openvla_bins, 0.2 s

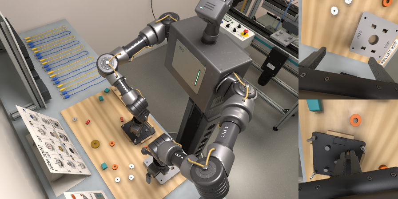R -60 190 1349, -7 61 79, -47 68 -57, 12. L 40 346 1126, -7 61 79, 73 -51 46, 110. Base. Camera 1250, 7 -62 -79

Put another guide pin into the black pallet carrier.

128 129 129 128 128 128 1 128 128 128 128 128 128 255 128 128 128
